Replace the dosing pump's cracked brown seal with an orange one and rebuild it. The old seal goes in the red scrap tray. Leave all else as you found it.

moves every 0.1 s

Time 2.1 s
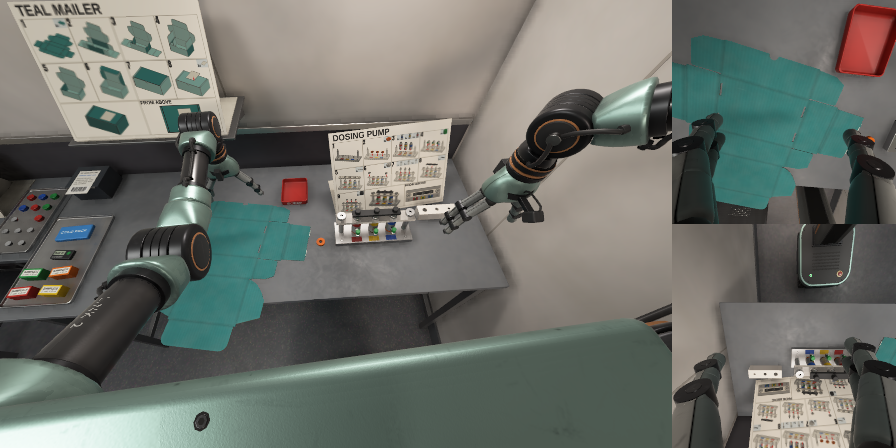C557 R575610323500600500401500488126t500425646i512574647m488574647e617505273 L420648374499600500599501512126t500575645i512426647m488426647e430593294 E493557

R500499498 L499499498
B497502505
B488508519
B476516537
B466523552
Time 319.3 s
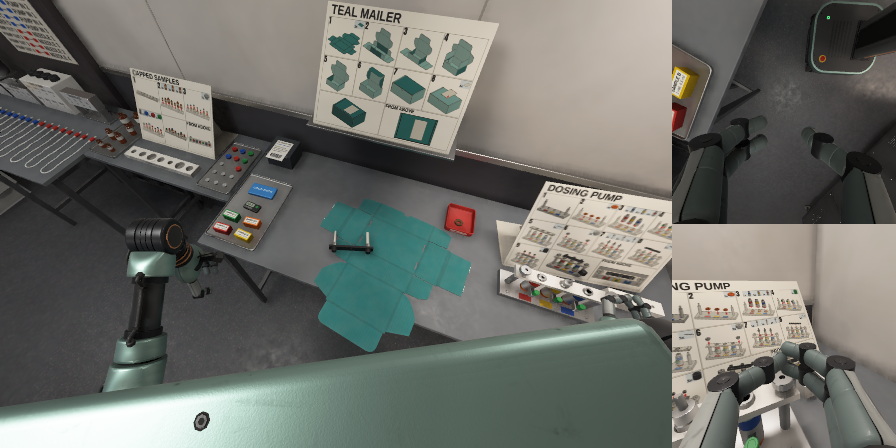C557 R687660295567503574574500433000t500495642i512505645m488503643e620591220 L413660309500600501512501401037t500528646i512474647m488474646e415625233 E493557

R498498499500500500500t500497504i500499502m500502504
Rt500497504m500501503
R493495496t500499503m500500502
Rt500501500i500499500m500499500
Rt500507497i500494498m500494498
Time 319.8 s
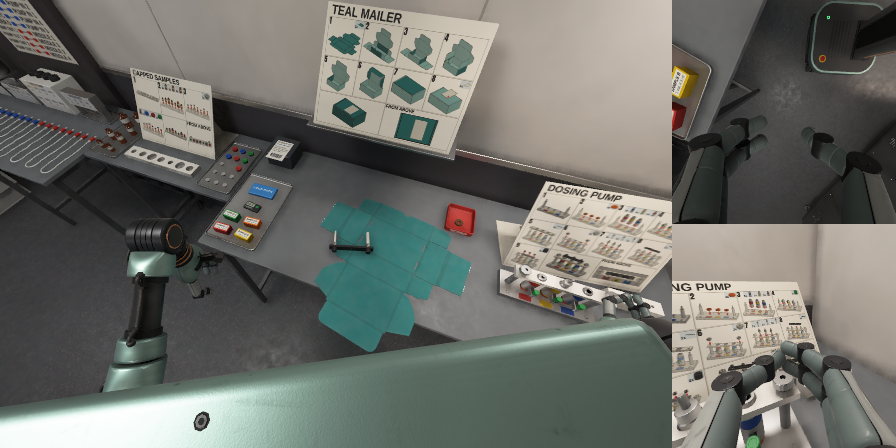C557 R687660295567503574574500433000t500493645i512504647m488505647e620591220 L413660309500600501512501401037t500528646i512474647m488474646e415625233 E493557

Rt500511495i500491496m500491496
Rt500511494i500490495m500490495
Rm500491496
Rt500510495i500492496
hold
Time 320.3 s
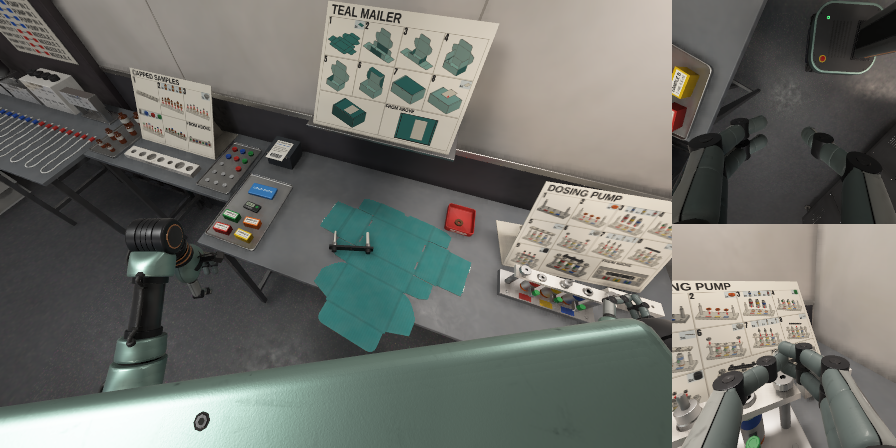C557 R687660295567503574574500433000t500496644i512502646m488502646e620591220 L413660309500600501512501401037t500528646i512474647m488474646e415625233 E493557

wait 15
E499500
E484497
E456493
E422487
E395483
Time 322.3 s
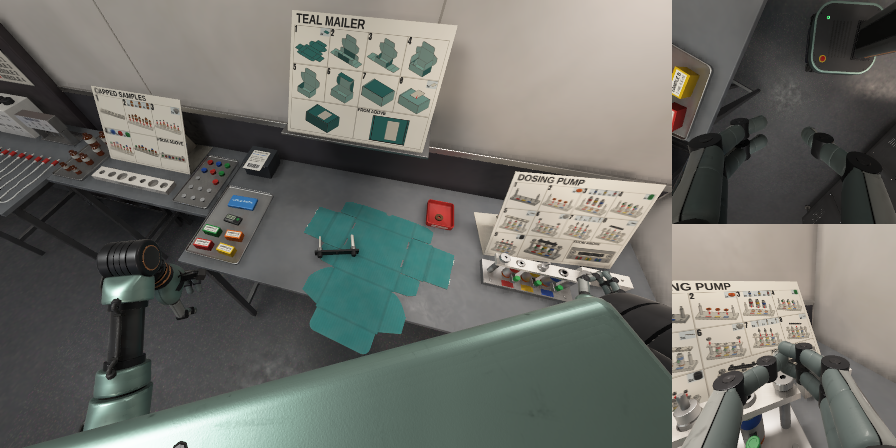C556 R679660314559503581581500441000t500496644i512502646m488502646e621591232 L405660299500600501523501403037t500528646i512474647m488474646e415625224 E487556

E381480
E385481
E405484
E440490
hold
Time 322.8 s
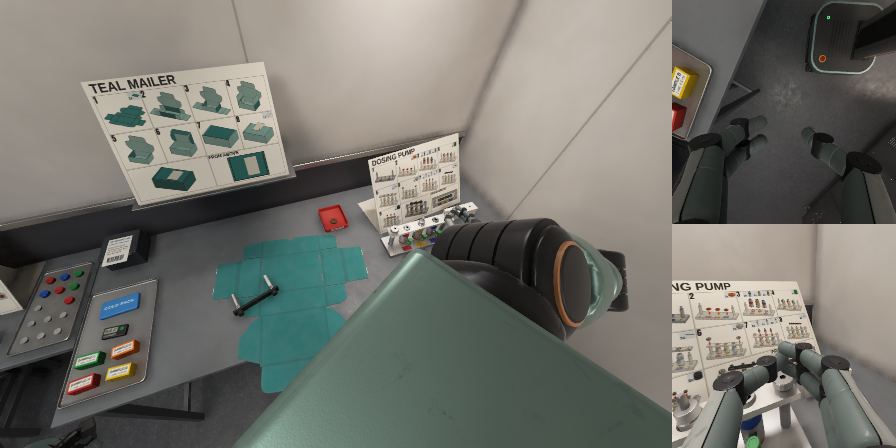C550 R600662401503503600600500497000t500496644i512502646m488502646e599593300 L383662233499600501574501433037t500528646i512474647m488474646e434627177 E452550

hold
hold
hold
hold
hold
R499499490m500493496
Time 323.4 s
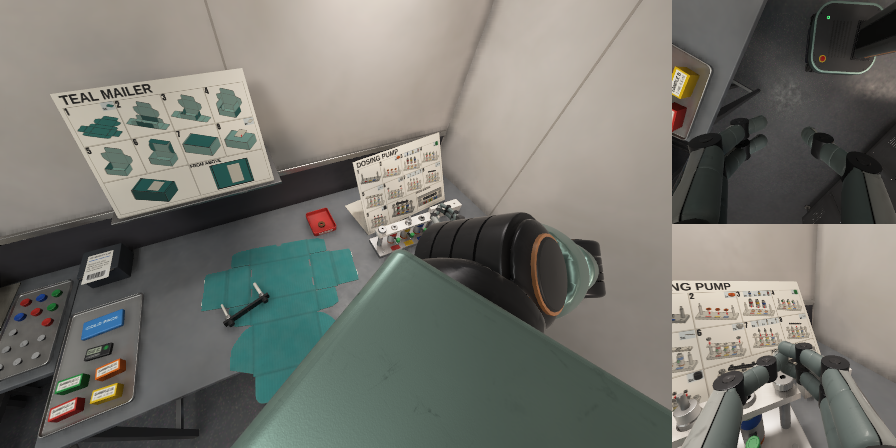C550 R593662404499503600600500501000t500496644i512502646m488502646e596593304 L383662228499600501577501436037t500528646i512474647m488474646e436627174 E450550

R497499480t500498500i500504501m500504501
R494497468500502502500t500472504i500530504m500529504
R492496457500503504500t500455502i500545502m500545502
R491496451499506506500t500460502
R490496449499508508500t500471498i500529497m500530497
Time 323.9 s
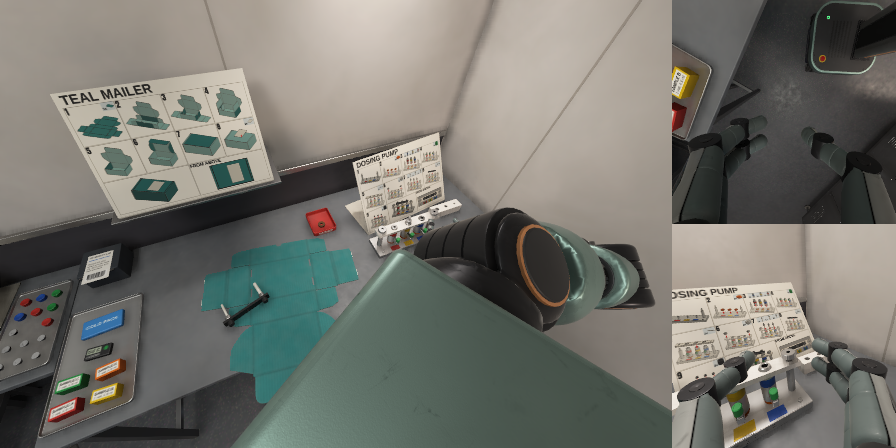C550 R589661383506505600600507493071t500455647i512543649m488543649e602587296 L383662228499600501577501436037t500528646i512474647m488474646e436627174 E450550

R488497448499509509500
R486499449499510510500
R485502449499511511500
R484503449499511511500m500501500
R483505450498510510500
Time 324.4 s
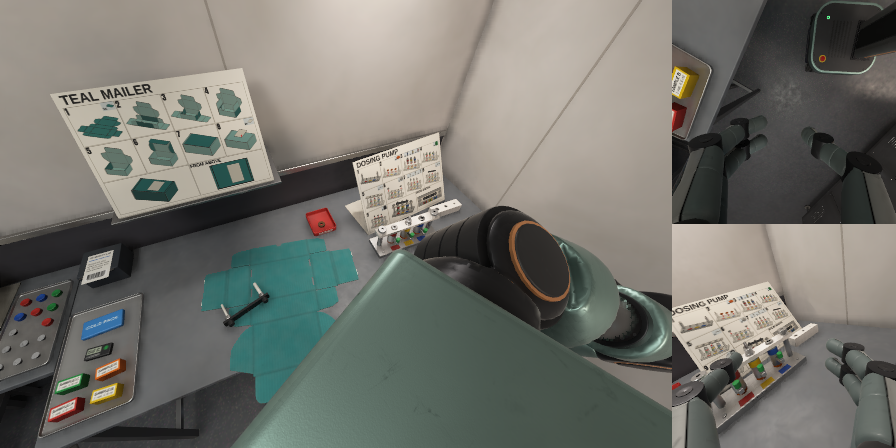C550 R582663355525511596593525473092t500445646i512554647m488554647e603589276 L383662228499600501577501436037t500528646i512474647m488474646e436627174 E450550

R484506453498508509500
R486505461499506507500
R489503471500504505500
R493502482500503503500
R497501489
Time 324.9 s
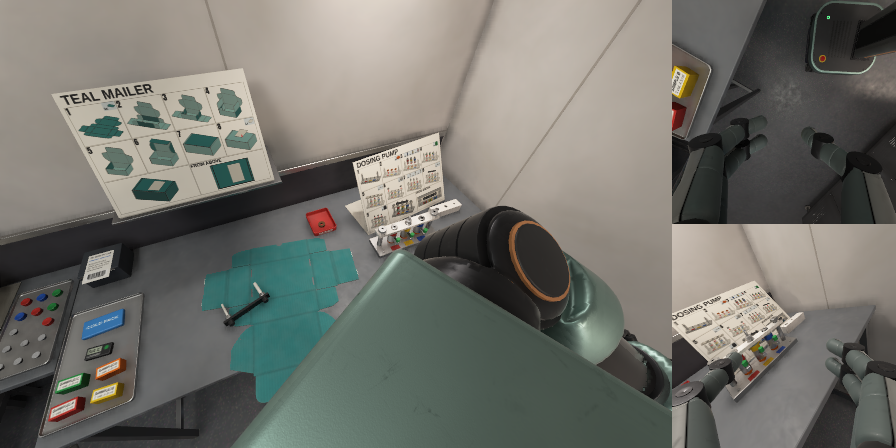C550 R576665338533515593587534464092t500445646i512554647m488554647e597593257 L383662228499600501577501436037t500528646i512474647m488474646e436627175 E450550

R499500494500500501500
R499500496
hold
hold
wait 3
R500500500
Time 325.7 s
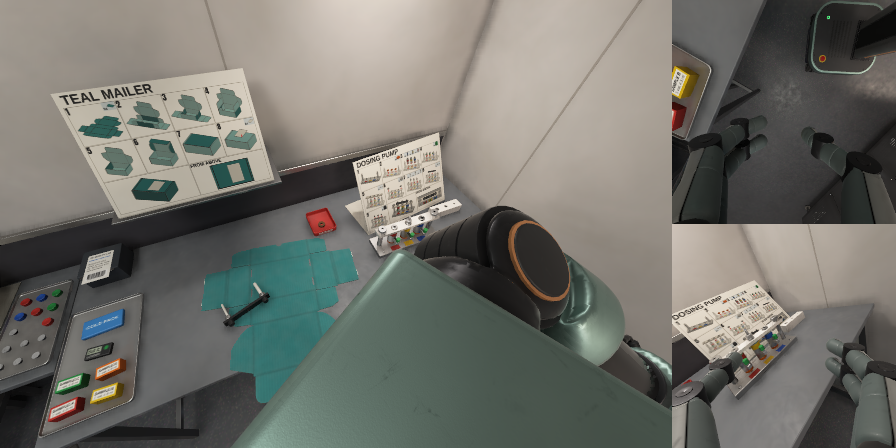C550 R576665337532516593587534464092t500445646i512554647m488554647e596593254 L383662228499600501577501436037t500528646i512474647m488474646e436627175 E450550

hold
hold
R494497506500502500500
R487493513500504500500
R478490521501507500500
R471487528501510499500
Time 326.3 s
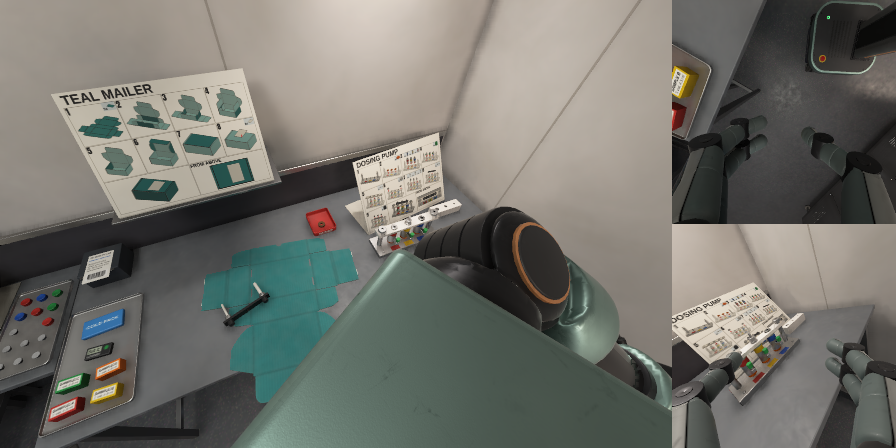C550 R570663342538515591584535459092t500445646i512554647m488554647e594598257 L383662228499600501577501436037t500528646i512474647m488474646e436627175 E450550

R465483533500512500500
R463480535498514501500
R462480540496516501500
R463482545494517502500
R468487549492517504500
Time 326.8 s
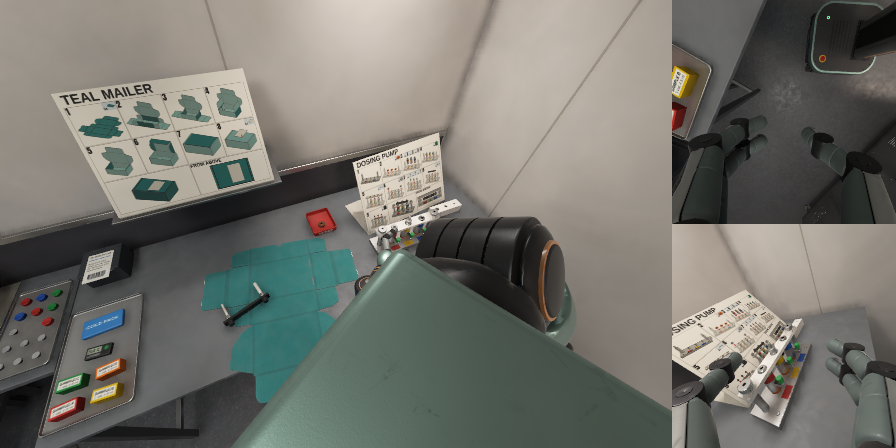C550 R551653363561520577569533436092t500445646i512554646m488554647e578617276 L383662228499600501577501436037t500528646i512474647m488474646e436627175 E450550

R473491552491516505500
R479495551489513507500
R483497551487511509500
R486498550487509509500
R488499549488507509500
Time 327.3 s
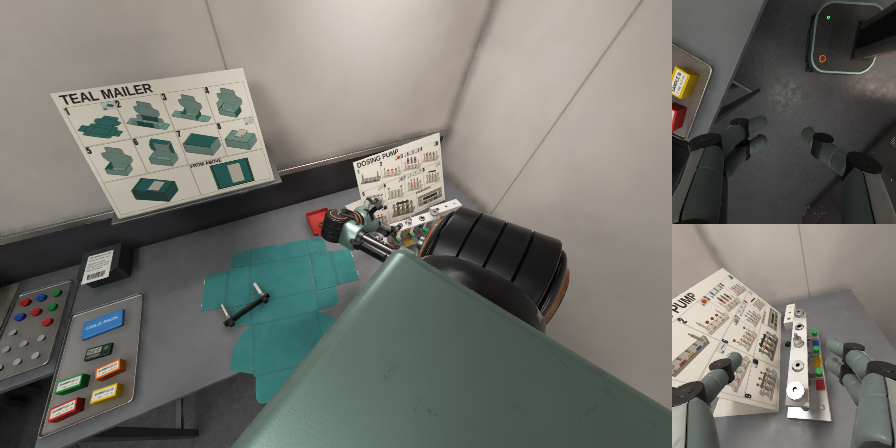C550 R540652390573543553547524415092t500445646i512554646m488554647e558620309 L383662228499600501577501436037t500528646i512474647m488474646e437627174 E450550

R491501541491505508500
R494501532494503507500
R496500520496501505500
R498498511
R500498505499499501500
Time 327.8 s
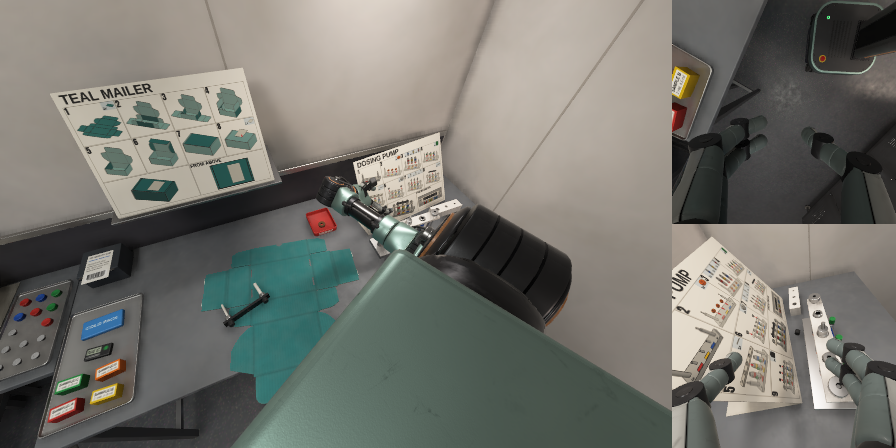C550 R537653406571556543540518410092t500445646i512554646m488554647e549615322 L383662228499600501577501436037t500528646i512474647m488474646e437627173 E450550

R500499502
R500499501500500501500
hold
R500499499
hold
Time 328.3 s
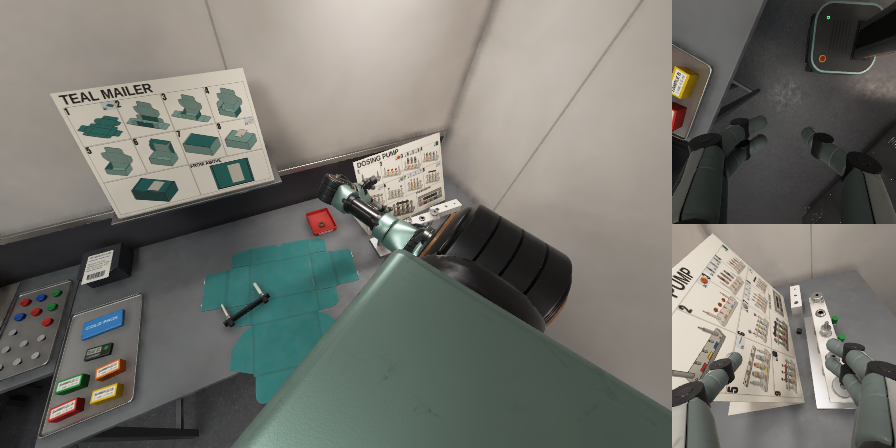C550 R536653407570557543540518410092t500445646i512554646m488554647e549615323 L383662228499600501577501436037t500528646i512474647m488474646e437627174 E450550

hold
hold
R501498498
hold
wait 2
R494499494502504505500t500509500i500491500m500492500
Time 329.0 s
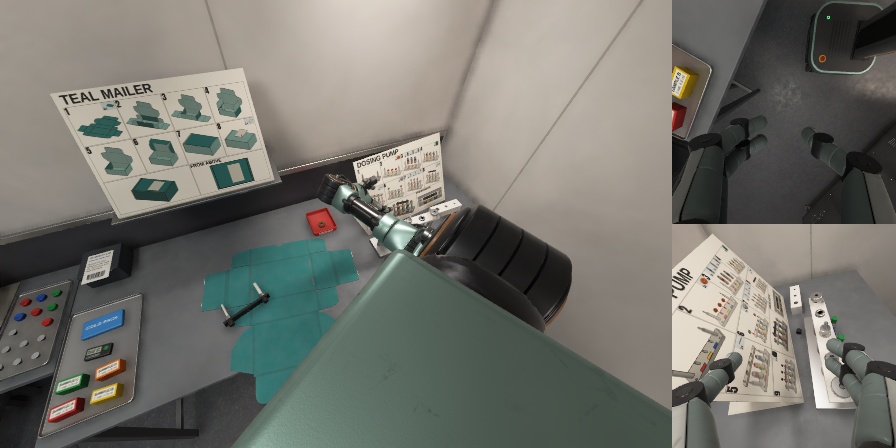C550 R537653407570557543540518410092t500445646i512554646m488554647e549615323 L383662228499600501577501436037t500528646i512474647m488474646e437627174 E450550

R487500490503508511500t500513500i500488500m500488500
R481501487505513517500i500488500m500488500
R477501486506518523500i500488500m500488500
R476501485505523526500t500503500i500488500m500488500
R476500486504526527500t500504500i500488500m500488500
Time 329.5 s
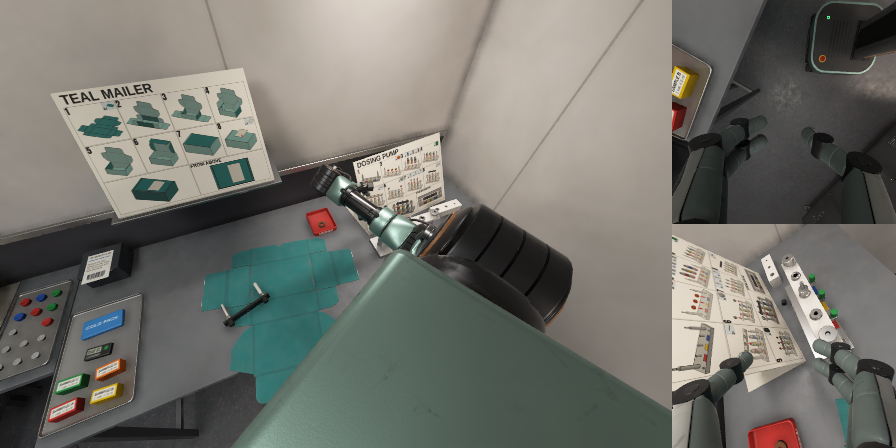C550 R525654400558576530504534406063t500457646i512537647m488538647e548613326 L383662228499600501577501436037t500528646i512474647m488474646e437627174 E450550

R478500486503528526500t500507500i500488500m500488500
R478500485501530525500t500511500i500488500m500488500
R477501485499532524500t500512500i500495500m500495500
R475503484496533522500t500512500i500495500m500495500
R475503484494533520500t500502499m500497499
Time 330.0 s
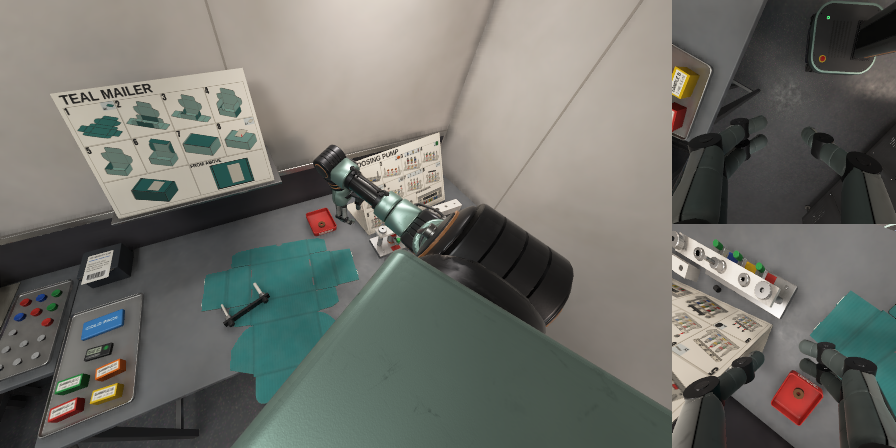C550 R511656392528596505439522424036t500471646i512524647m488524647e550608331 L383662228499600501577501436037t500528646i512474647m488474646e437627174 E450550

R476503485493531517500t500505499i500493499m500493499
R477503486492527514500t500502500i500499500m500499500
R480503488493521510500t500508499i500497499m500497499
R486502491495514506500t500502500i500502500m500502500
R491501493497508504500t500501500
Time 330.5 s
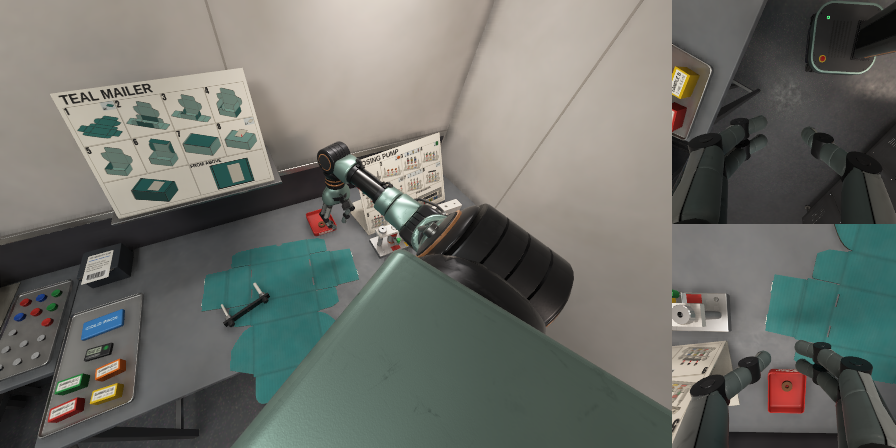C550 R499658385504599486410498457025t500478645i512520646m488520646e549606333 L383662228499600501577501436037t500528646i512474647m488474646e437627174 E450550

R495500496498504502500m500502501
R497500497499502501500
hold
hold
R501498499500500500500
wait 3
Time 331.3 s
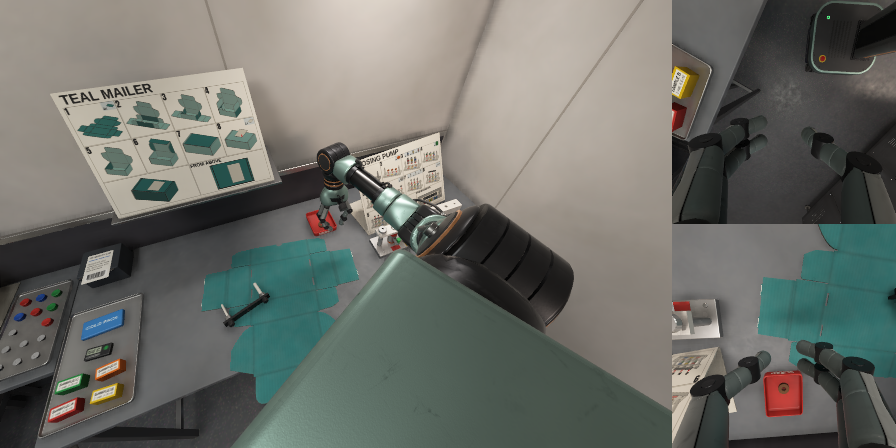C550 R497658384502599483408495461028t500477645i512521646m488522647e548607333 L383662228499600501577501436037t500528646i512474647m488474646e437627174 E450550

B500497499
B499488494
B498476488
B497463482
R506503504 B497453477
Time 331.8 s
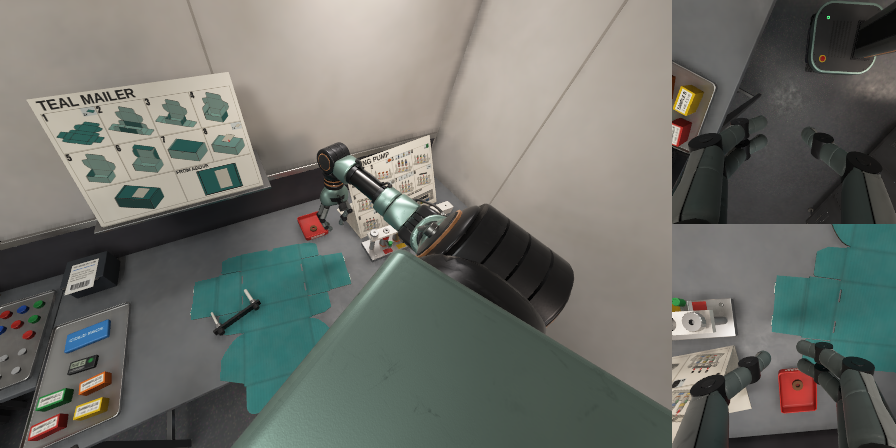C550 R498658385502599484408496461028t500477645i512521646m488522647e551607335 L384663229500600501577501436037t500528646i512474647m488474646e439627176 E450550

B496444472
B495440470
B494438470
B494439470
B495441470
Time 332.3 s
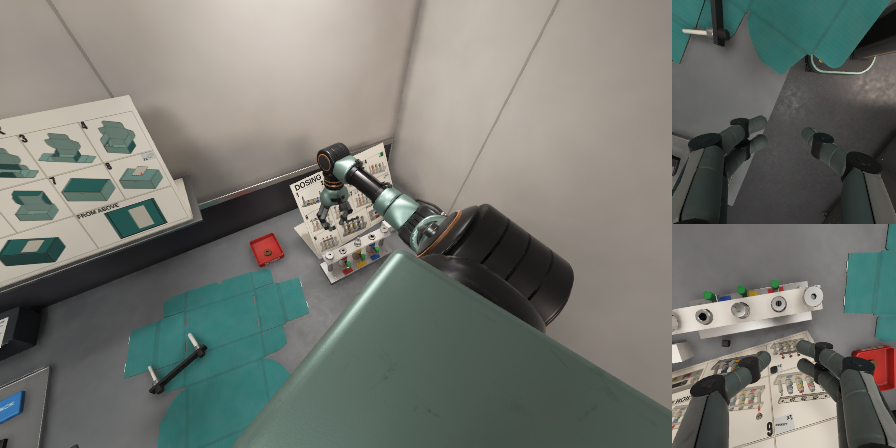C550 R497659383502599483408495461028t500477645i512521646m488522647e549607332 L383662228499600501577501436037t500528646i512474647m488474646e437627173 E450550

B496448473
B496456478
B497468484
B499478489
hold
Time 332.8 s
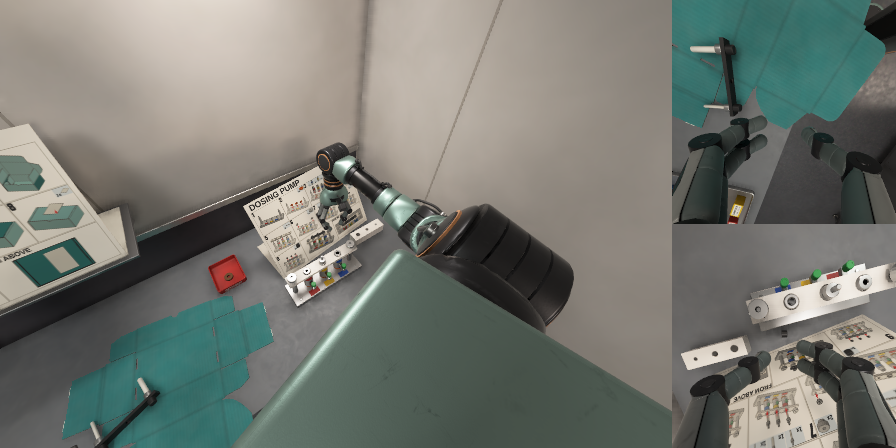C550 R496659383501599483408495461028t500477645i512521646m488522647e546607331 L382662227499600500577501436037t500528646i512474647m488474646e435627171 E450550

hold
hold
hold
hold
hold
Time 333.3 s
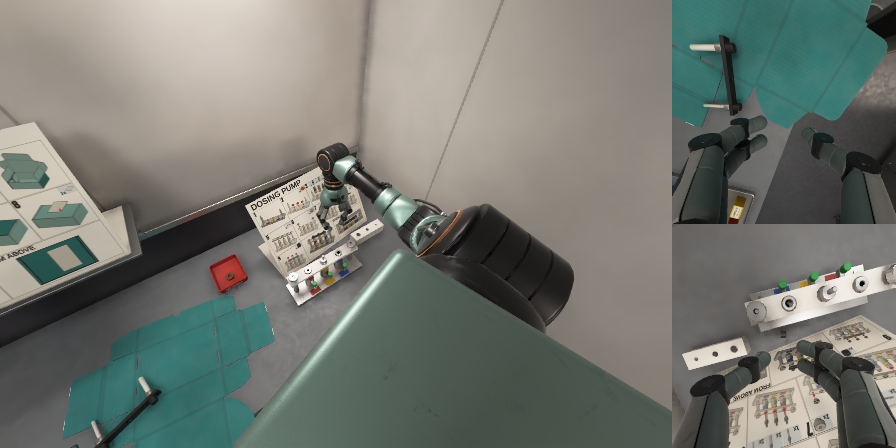C550 R497658384502599484408495461028t500477645i512521646m488522647e549607334 L384663228499600501577501436037t500528646i512474647m488474646e438627174 E450550

hold
hold
hold
hold
R499512499
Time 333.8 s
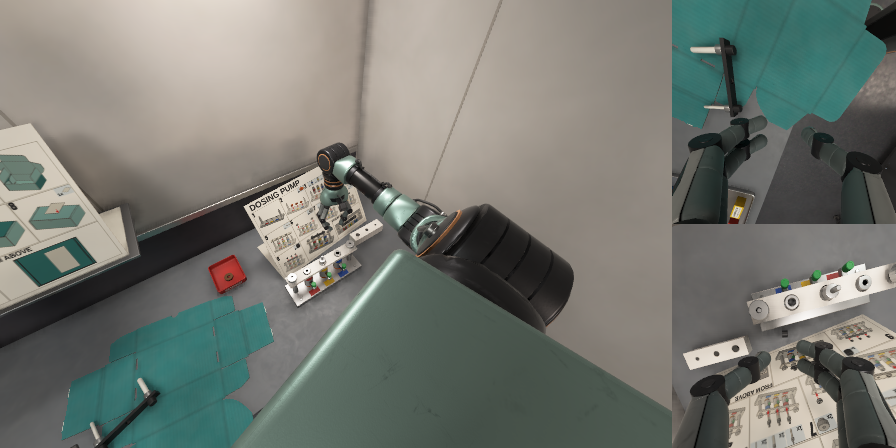C550 R497658384502599484408495461028t500477645i512521646m488522647e549607333 L383663228499600501577501436037t500528646i512474647m488474646e437627174 E450550

R499528500
R498543501
R496552502500501500500
R495552499
R495544496
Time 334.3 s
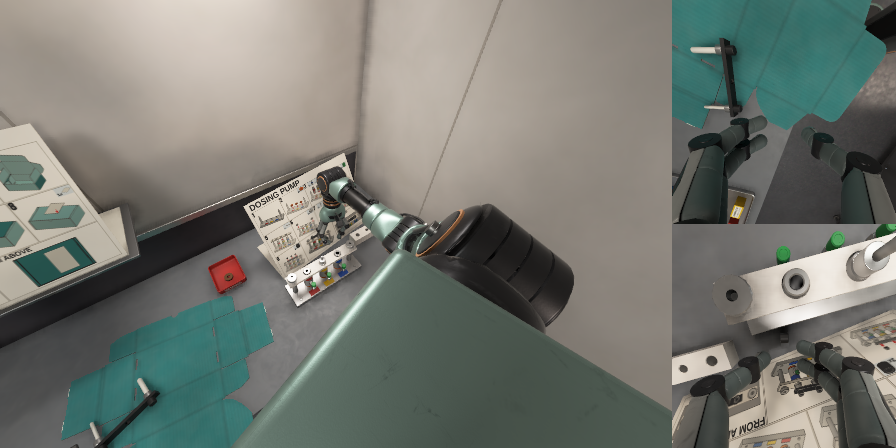C550 R495682384502598483408495462028t500477645i512521646m488522647e539612329 L383662228499600501577501436037t500528646i512474647m488474646e437627174 E450550

R498534495
R500522495
R502515496
R502510497
R501504498
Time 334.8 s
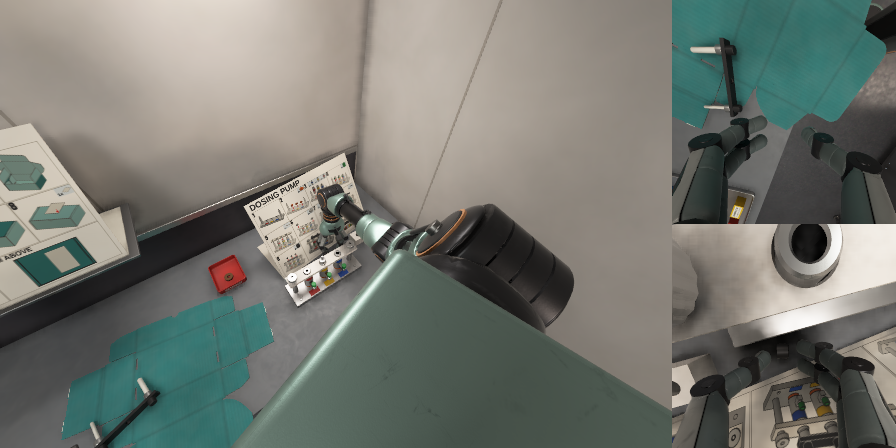C550 R495695383502599483408495462028t500477645i512521646m488522647e534614327 L383662228499600501577501436037t500528646i512474647m488474646e437627174 E450550

R501501498
R501500498
hold
hold
R501500499
R501503499
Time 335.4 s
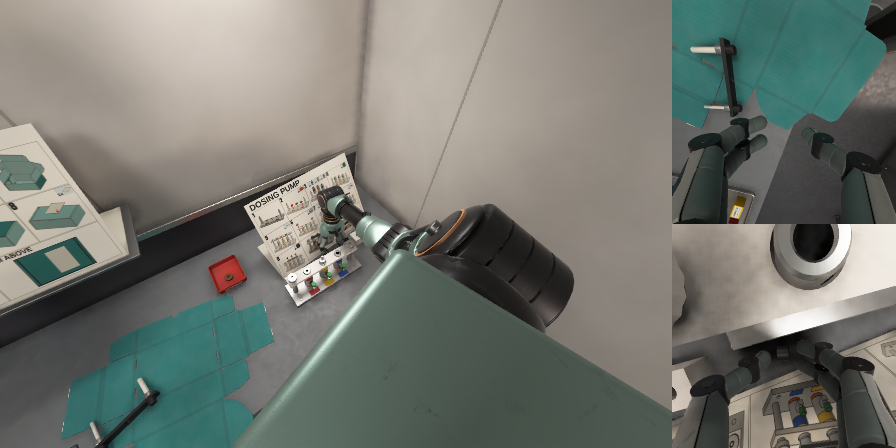C550 R495696383502599483408495462028t500477645i512521646m488522647e534614327 L383662228499600501577501436037t500528646i512474647m488474646e437627174 E450550

R501504499
R501504499
R502503499
R502502499
R502501498
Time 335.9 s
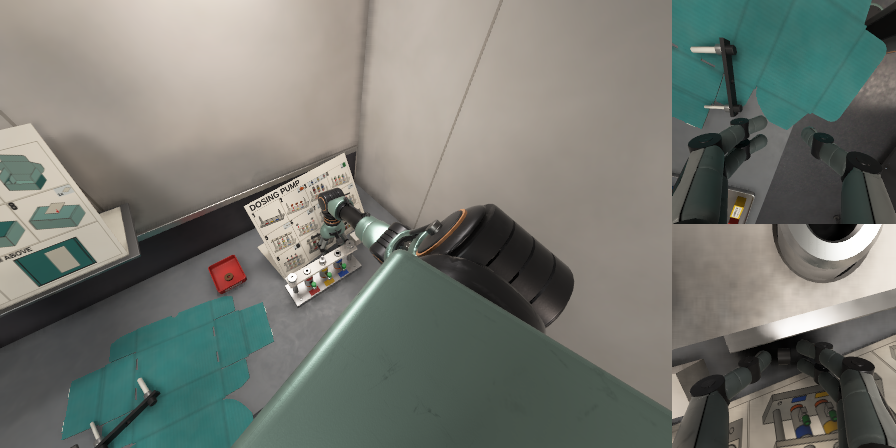C550 R496698383502599483408495462027t500477645i512521646m488522647e533614327 L383662228499600501577501436037t500528646i512474647m488474646e437627174 E450550

R501499499
hold
Rt500500501
hold
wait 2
Rt500505500i500496501m500495500
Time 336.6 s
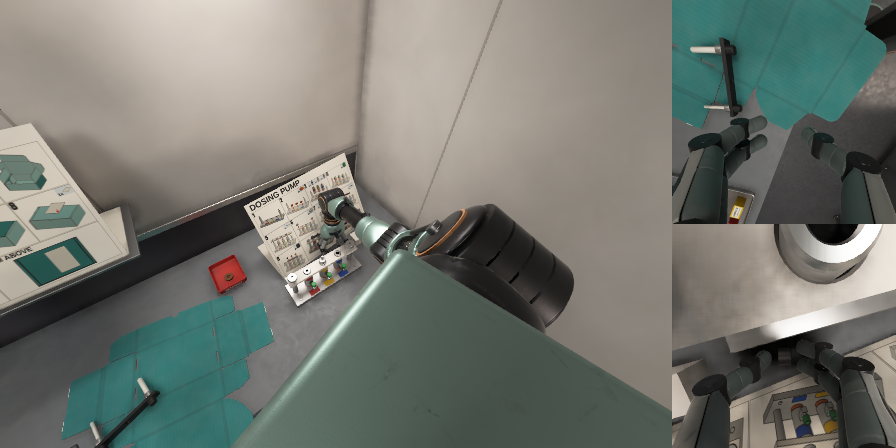C550 R496698383502599483408495462027t500478646i512521646m488522647e533614327 L383662228499600501577501436037t500528646i512474647m488474646e437627174 E450550

R501499499t500506500
Ri500495500m500495500
Rt500506500i500494500m500495500
Rt500506500i500494500m500495500
Rt500505500i500495500m500495500
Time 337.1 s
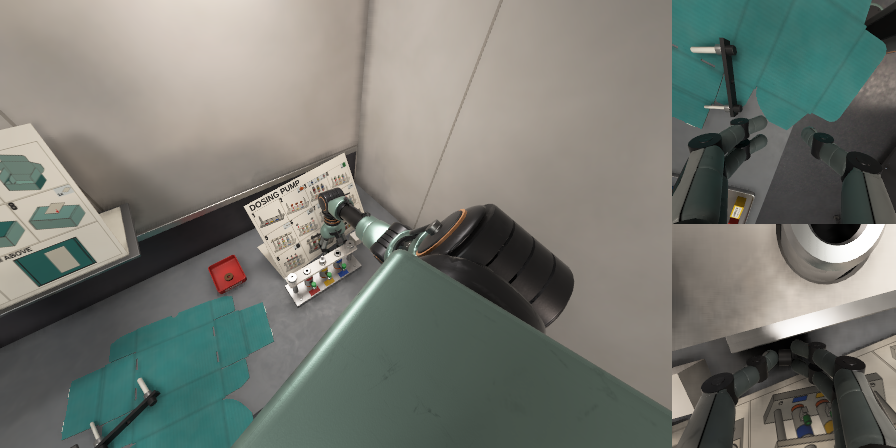C550 R496698383502599483408495462012t500486646i512515647m488515647e533614327 L383662228499600501577501436037t500528646i512474647m488474646e437627174 E450550

Rt500506500i500494500m500494500
Rt500503499i500497499m500498499
Rt500506497i500495498m500495498
Rt500510495i500492496m500492496
Rt500511494i500491496
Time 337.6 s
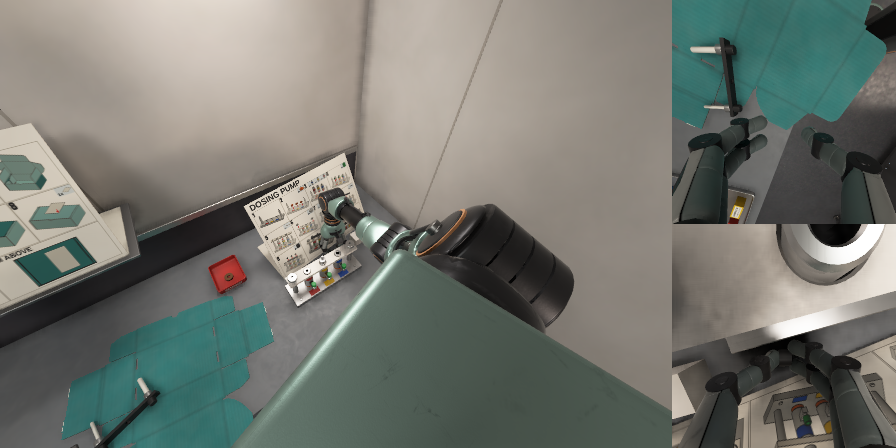C550 R496698383502599483408495462007t500489645i512512647m488513647e533614327 L383662228499600501577501436037t500528646i512474647m488474646e437627174 E450550

Rt500511495m500491496
Ri500495498m500490496
Ri500496499m500489496
Ri500497499
R500497499
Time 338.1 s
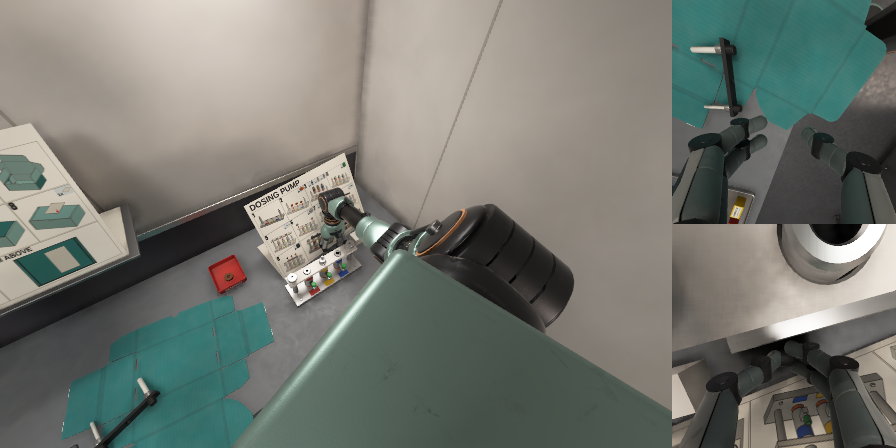C550 R496698383502599483408495462004t500490644i512509645m488513647e533614327 L383662228499600501577501436037t500528646i512474647m488474646e437627174 E450550

R500491500
R500486500
R499487500
R499490500
R500493500
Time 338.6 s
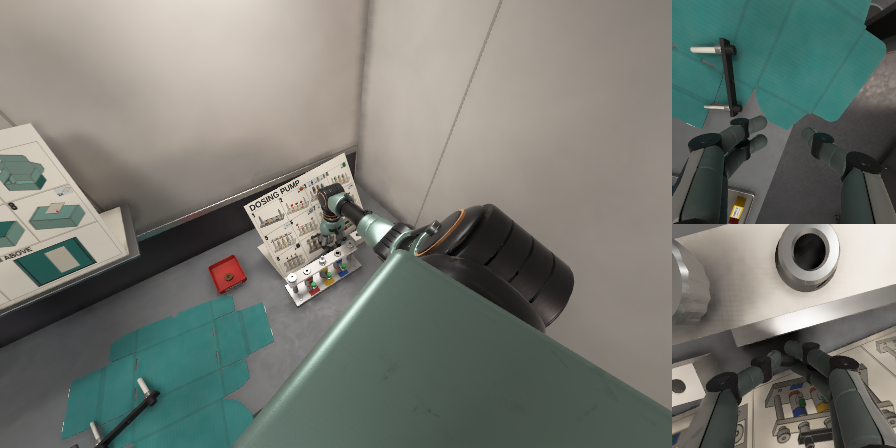C550 R495693383502599483408495462003t500490644i512509645m488513647e535614327 L383662228499600501577501436037t500528646i512474647m488474646e437627174 E450550

R501496500
hold
hold
R502498500
R505494502
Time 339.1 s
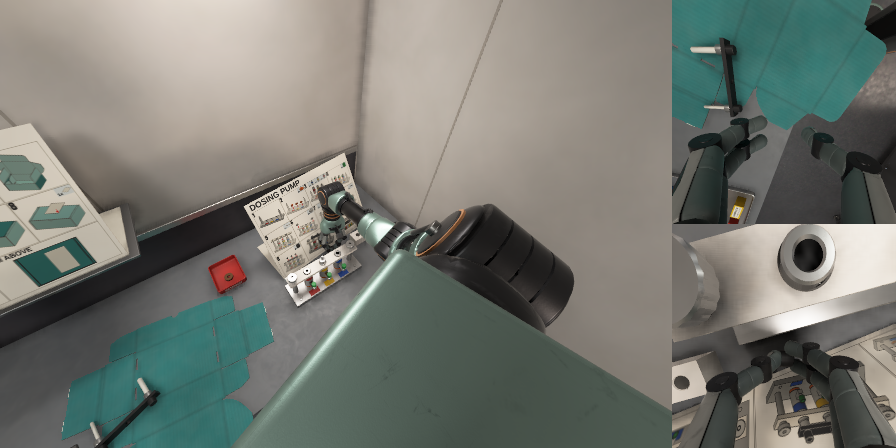C550 R496692383502599483408495462003t500490644i512509645m488513647e535614327 L383662228499600501577501436037t500528646i512474647m488474646e437627174 E450550

R510489505
R517486510
R525485512
R535488515
R540493516t500508497i500497499m500488495
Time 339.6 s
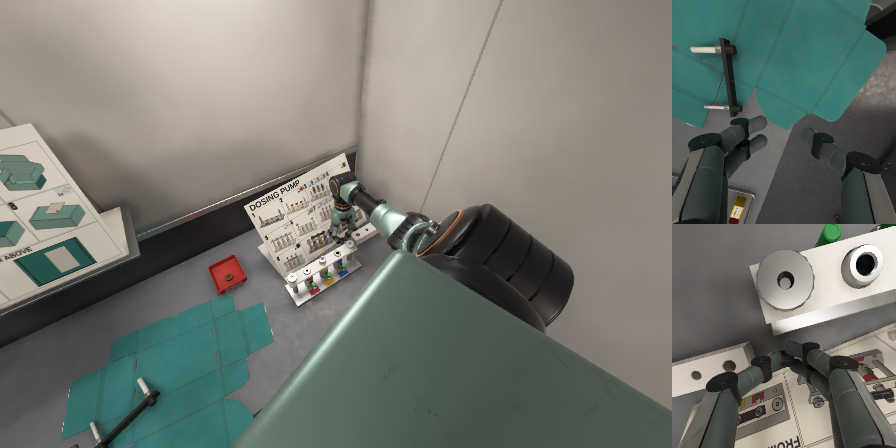C550 R507686389502599483408495462003t500490644i512509645m488513647e544610331 L383662228499600501577501436037t500528646i512474647m488474646e437627174 E450550

R545496514
R547498508
R544502493
R539505476501500500500
R533505466502502500500
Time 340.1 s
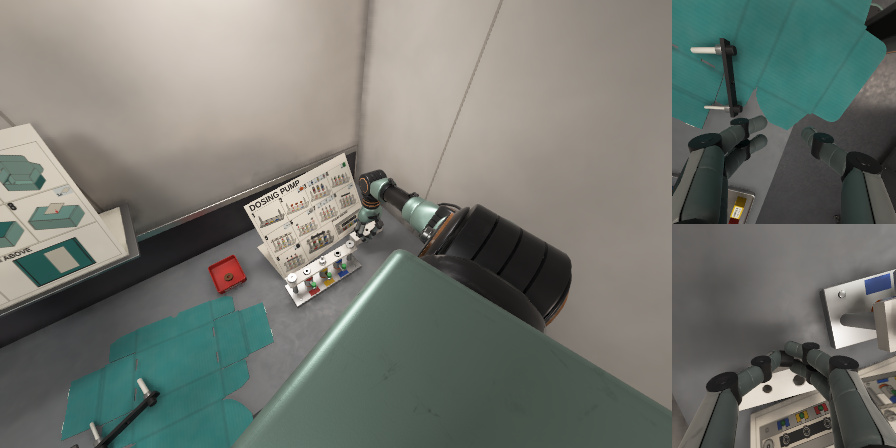C550 R530687389502599484408495462004t500490645i512508645m488513646e562604330 L383662228499600501577501436037t500528646i512474647m488474646e437627173 E450550

R528504461503505500500
R516506457504508500500
R503508454505510500500
R488507455506510500500t500509496i500499500
R477505458506510500500
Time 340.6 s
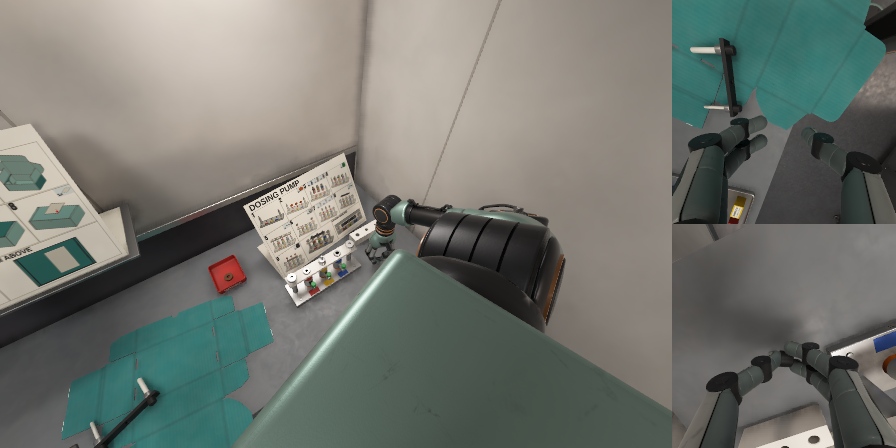C550 R535691367501600493403499475003t500490645i512508645m488513646e584595321 L383662228499600501577501436037t500528646i512474647m488474646e436627174 E450550

R473506460505510500500
R475507464504508500500
R479507471503505501500
R484507479
R490507488500501500500
